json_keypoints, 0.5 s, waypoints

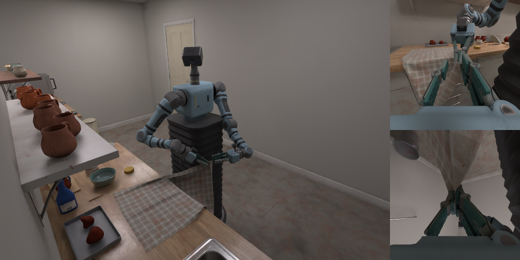R 292 -181 975, 42 64 -64, -83 56 1, 2. L 328 -121 996, -37 -93 0, -93 37 0, 30. Camera 1102 -954 1678, -70 60 -39, 67 75 -4
{"right": {"points": [241.1, -257.7, 1052.3, 300.9, -187.2, 975.1, 282.9, -175.1, 975.2]}, "left": {"points": [373.2, -9.5, 995.7, 305.2, -111.5, 995.6, 351.4, -130.1, 995.6]}}

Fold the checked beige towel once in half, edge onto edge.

{"right": {"points": [228.4, -255.5, 1048.0, 296.5, -187.3, 975.7, 281.7, -173.7, 977.3]}, "left": {"points": [402.5, 79.7, 1032.9, 338.3, -25.5, 1033.0, 391.3, -43.0, 1032.9]}}
